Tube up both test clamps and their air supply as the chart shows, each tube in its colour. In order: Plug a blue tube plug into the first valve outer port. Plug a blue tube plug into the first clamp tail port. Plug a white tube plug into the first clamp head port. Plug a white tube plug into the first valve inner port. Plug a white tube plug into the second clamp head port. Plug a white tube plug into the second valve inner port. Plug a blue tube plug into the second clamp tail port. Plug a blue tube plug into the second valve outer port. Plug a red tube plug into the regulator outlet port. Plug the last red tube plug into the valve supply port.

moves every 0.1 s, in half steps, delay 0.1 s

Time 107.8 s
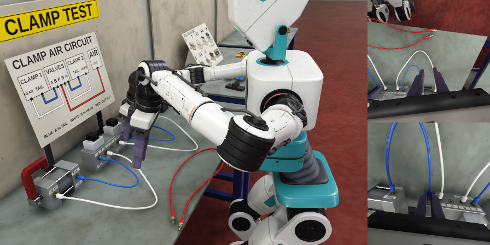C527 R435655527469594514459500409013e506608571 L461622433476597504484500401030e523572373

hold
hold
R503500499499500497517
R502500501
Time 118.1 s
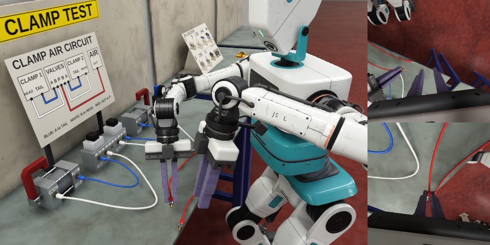C527 R483651430501592461600500504013e494603529 L503622392476597495522500402030e583572359

R496478614e486496607
R497486616501502498500e494502607
R497490616e503502612
R497494618503502499500
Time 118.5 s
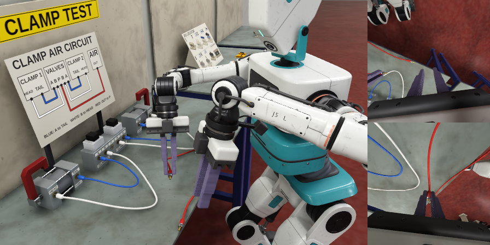C527 R482644453500592461600501503013e491602551 L503622392476597495522500402030e583572359

R497496618
R497498616
R497500618
R497500618501502498500
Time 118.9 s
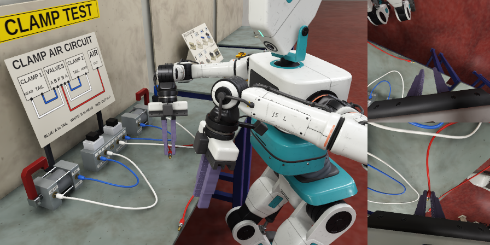C527 R481643482500592462600501502013e497603580 L503622392476597495522500402030e583572359

R497500618
R497502616503504499500
R497502616503506499500
R497500616503506499500e571484581
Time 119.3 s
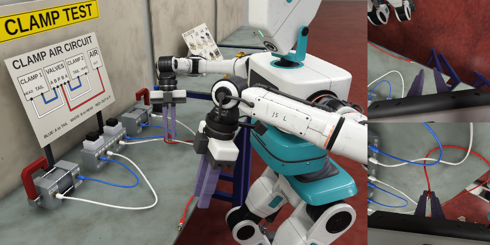C527 R480643504499592462600500500013e506603597 L503622392476597495522500402030e583572359

R497500616503510499500e579482577
R497500616503514499500e582482567
R499502617503518499500e589478563
R501502618503522499500
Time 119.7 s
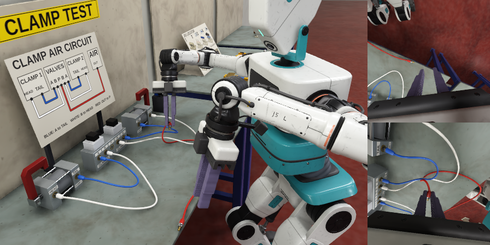C527 R479643529497593462600500492013e524600614 L503622392476597495522500402030e583572359

R502500616502528501500
R504500614502534501500
R507502611503542499500
R509504607503550499500
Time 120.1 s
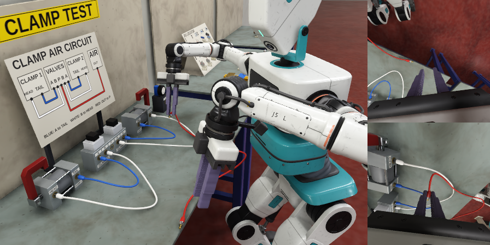C527 R480643555489593464596500472013e545594625 L503622392476597495522500402030e583572359

R509504599502558501500
R510502589502564501500
R512504577501566498500e573482502
R515506567501568498500
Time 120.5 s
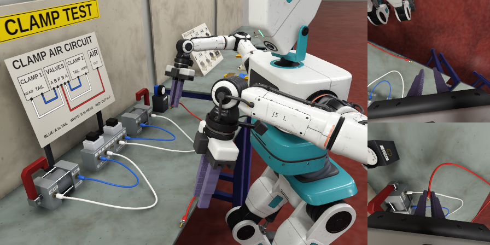C527 R482643577475593473575500434013e566586628 L503622392476597495522500402030e583572359

R515504561500570500500
R515504559502570501500
R513506559501570498500
R513508559500572500500
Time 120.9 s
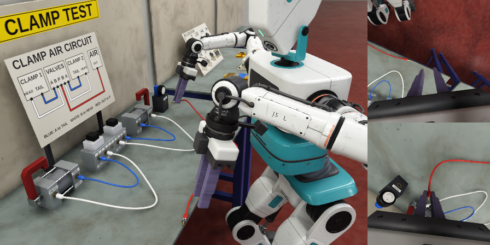C527 R485645592465593491525501403013e579581626 L503622392476597495522500402030e583572359

R511510560500572500500
R506514561500568500500
R495524557501558498500
R483536547501544498500e470510508
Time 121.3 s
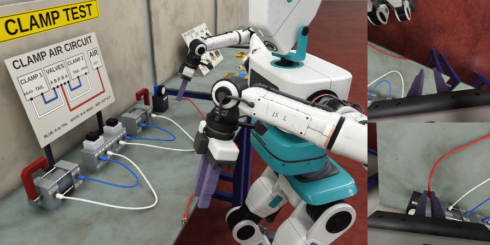C527 R487647604464593508479500402013e581578626 L503622392476597495522500402030e583572359

R478536531500524500500
R478530518
R486518506
hold
